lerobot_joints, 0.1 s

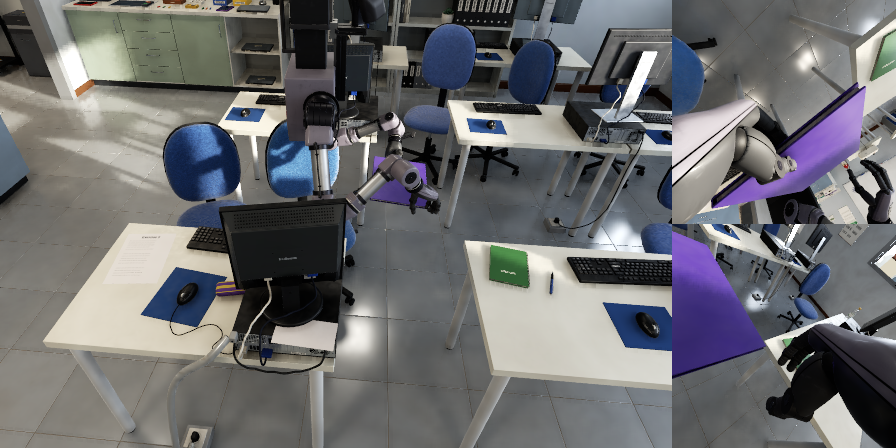R joints -1 30 137 38 -90 3, 420 -291 1027, 0 1 -100, 91 42 0, 47, tips 15 16 124, 23 78 125, 5 78 125, -14 78 122, -35 79 110. L joints -3 9 119 75 -102 114, 370 73 994, -8 -98 16, 1 16 99, 6, tips 15 -35 124, 21 -56 126, 5 -56 125, -11 -54 121, -29 -50 109. Torso joints 525. Base. Camera 107 -1537 1979, 0 77 -64, 100 2 2
{"right_j1.pos": -1.4, "right_j2.pos": 30.5, "right_j3.pos": 136.6, "right_j4.pos": 38.3, "right_j5.pos": -90.4, "right_j6.pos": 2.5, "right_grip.pos": 49, "right_thumb_x.pos": 14.8, "right_thumb_y.pos": 15.9, "right_thumb_z.pos": 124.2, "right_index_x.pos": 23.2, "right_index_y.pos": 77.5, "right_index_z.pos": 125.5, "right_middle_x.pos": 5.0, "right_middle_y.pos": 77.6, "right_middle_z.pos": 125.4, "right_ring_x.pos": -13.5, "right_ring_y.pos": 78.0, "right_ring_z.pos": 121.8, "right_little_x.pos": -34.7, "right_little_y.pos": 78.5, "right_little_z.pos": 109.7, "left_j1.pos": -2.6, "left_j2.pos": 8.9, "left_j3.pos": 119.5, "left_j4.pos": 74.5, "left_j5.pos": -102.2, "left_j6.pos": 113.9, "left_grip.pos": 6, "left_thumb_x.pos": 15.4, "left_thumb_y.pos": -35.0, "left_thumb_z.pos": 124.5, "left_index_x.pos": 21.2, "left_index_y.pos": -56.2, "left_index_z.pos": 125.5, "left_middle_x.pos": 5.0, "left_middle_y.pos": -55.6, "left_middle_z.pos": 124.8, "left_ring_x.pos": -11.4, "left_ring_y.pos": -54.2, "left_ring_z.pos": 121.5, "left_little_x.pos": -28.8, "left_little_y.pos": -50.5, "left_little_z.pos": 108.6, "t1.pos": 524.8, "forward.pos": 0.0, "left.pos": 0.0, "turn_left.pos": 0.0}

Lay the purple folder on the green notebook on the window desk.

{"right_j1.pos": -1.5, "right_j2.pos": 30.4, "right_j3.pos": 136.7, "right_j4.pos": 38.2, "right_j5.pos": -90.5, "right_j6.pos": 2.5, "right_grip.pos": 49, "right_thumb_x.pos": 15.4, "right_thumb_y.pos": 15.5, "right_thumb_z.pos": 124.3, "right_index_x.pos": 23.3, "right_index_y.pos": 77.7, "right_index_z.pos": 124.7, "right_middle_x.pos": 5.0, "right_middle_y.pos": 77.5, "right_middle_z.pos": 125.5, "right_ring_x.pos": -13.9, "right_ring_y.pos": 77.6, "right_ring_z.pos": 121.8, "right_little_x.pos": -34.2, "right_little_y.pos": 77.9, "right_little_z.pos": 109.6, "left_j1.pos": -2.7, "left_j2.pos": 9.1, "left_j3.pos": 119.4, "left_j4.pos": 75.0, "left_j5.pos": -101.9, "left_j6.pos": 113.8, "left_grip.pos": 0, "left_thumb_x.pos": 19.7, "left_thumb_y.pos": -74.9, "left_thumb_z.pos": 102.5, "left_index_x.pos": 19.2, "left_index_y.pos": -34.1, "left_index_z.pos": 114.5, "left_middle_x.pos": 5.0, "left_middle_y.pos": -47.4, "left_middle_z.pos": 121.5, "left_ring_x.pos": -11.6, "left_ring_y.pos": -50.2, "left_ring_z.pos": 119.9, "left_little_x.pos": -28.9, "left_little_y.pos": -49.0, "left_little_z.pos": 108.1, "t1.pos": 524.9, "forward.pos": 50.5, "left.pos": 8.6, "turn_left.pos": -0.7}
